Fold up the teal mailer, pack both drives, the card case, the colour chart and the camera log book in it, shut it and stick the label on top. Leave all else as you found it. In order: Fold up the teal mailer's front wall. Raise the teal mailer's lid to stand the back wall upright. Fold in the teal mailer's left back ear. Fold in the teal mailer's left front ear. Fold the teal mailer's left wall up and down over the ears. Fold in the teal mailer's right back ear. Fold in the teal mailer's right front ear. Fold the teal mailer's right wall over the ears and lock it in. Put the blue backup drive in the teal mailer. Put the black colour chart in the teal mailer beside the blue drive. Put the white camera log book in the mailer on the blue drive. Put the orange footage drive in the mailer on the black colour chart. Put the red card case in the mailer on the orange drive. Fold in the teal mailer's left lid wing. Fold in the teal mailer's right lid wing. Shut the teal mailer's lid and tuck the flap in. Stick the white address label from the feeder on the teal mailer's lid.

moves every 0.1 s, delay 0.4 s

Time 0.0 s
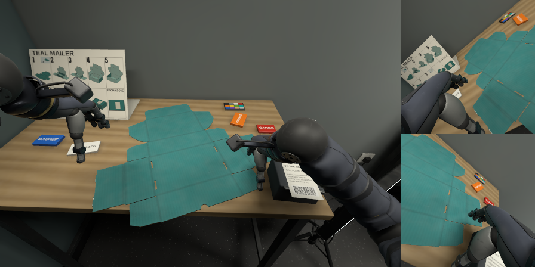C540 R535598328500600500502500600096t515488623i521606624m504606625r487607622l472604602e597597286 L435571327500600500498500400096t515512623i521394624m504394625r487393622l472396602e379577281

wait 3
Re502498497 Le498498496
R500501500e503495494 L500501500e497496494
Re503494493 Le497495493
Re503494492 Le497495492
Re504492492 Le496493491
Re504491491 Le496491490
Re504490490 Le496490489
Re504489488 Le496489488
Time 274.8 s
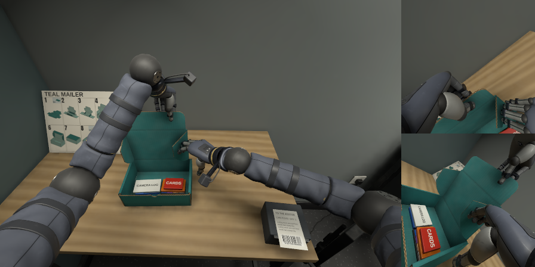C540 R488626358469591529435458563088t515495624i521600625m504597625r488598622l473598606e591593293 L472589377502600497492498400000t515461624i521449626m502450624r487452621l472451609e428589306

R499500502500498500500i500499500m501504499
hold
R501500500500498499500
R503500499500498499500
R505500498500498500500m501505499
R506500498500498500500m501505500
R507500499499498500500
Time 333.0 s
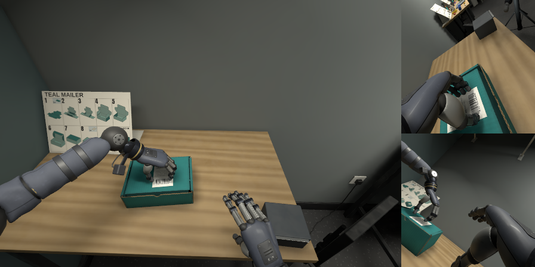C540 R519621304466553578479415548096t515488623i521605624m504606626r488607622l472604603e614611221 L461636348501600500402501480056t515488625i521418625m504417626r488417622l472414609e388589284

L479485490502492495500
L475487488503492495500
L472487487503491494500
L467487484503490493500
L464486482504489492500
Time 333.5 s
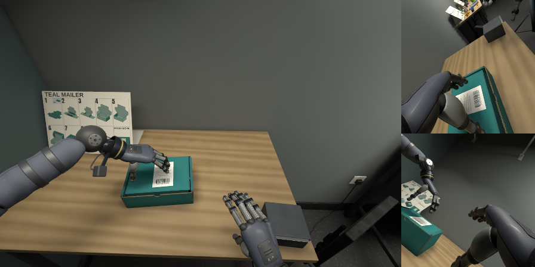C540 R519621304466553578479415548096t515488623i521605624m504606626r488607622l472604603e614611221 L453626344509600505405510469096t515512623i521395624m504394626r488394622l473397603e378585274

L462486481504488492500
L462486480504489492500
L465488481503490492500
L467491483503490493500
L471493486503491494500
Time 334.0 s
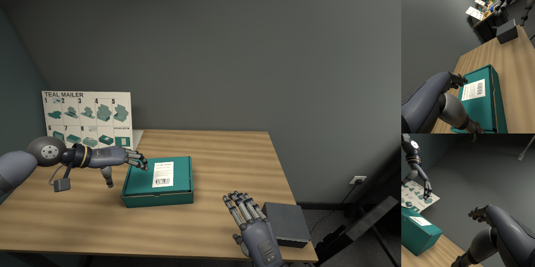C540 R519621304466553578479415548096t515488623i521605624m504606626r488607622l472604603e614611221 L437619337519597514414523454096t515512623i521394624m504393626r488393622l472396602e365575254

L474493488502492495500
L481494492502494496500e501485483
L488496495501496497500
L495498497
hold
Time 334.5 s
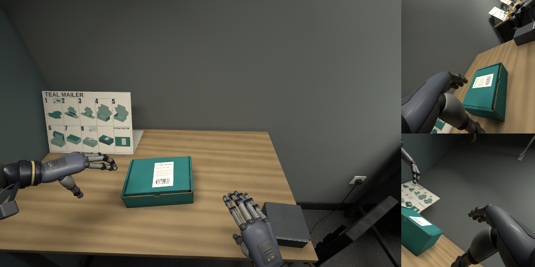C540 R519621304466553578479415548096t515488623i521605624m504606626r488607622l472604603e614611221 L419613328528593525429537441096t515512623i521394624m504393626r488393622l472396602e359549235

hold
hold
L500500500
hold
hold
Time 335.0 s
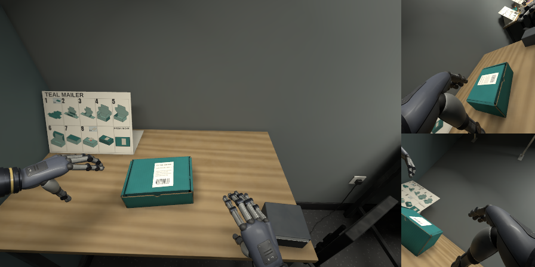C540 R519621304466553578479415548096t515488623i521605624m504606626r488607622l472604603e614611221 L413611325530591528434541437096t515512623i521394624m504393626r488393622l472396602e360545230

hold
hold
hold
hold
hold
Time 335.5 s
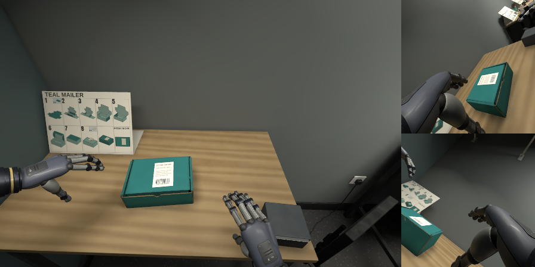C540 R519621304466553578479415548096t515488623i521605624m504606626r488607622l472604603e614611221 L413611325530591528434541437096t515512623i521394624m504393626r488393622l472396602e360545230

hold
hold
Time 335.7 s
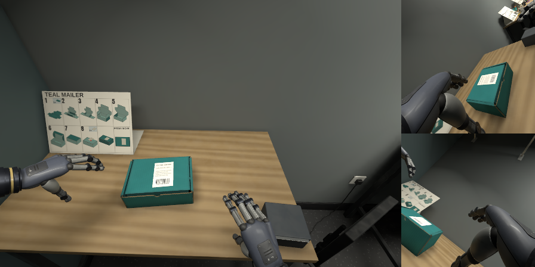C540 R519621304466553578479415548096t515488623i521605624m504606626r488607622l472604603e614611221 L413611325530591528434541437096t515512623i521394624m504393626r488393622l472396602e360545230

hold
hold
hold
hold
hold
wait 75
done
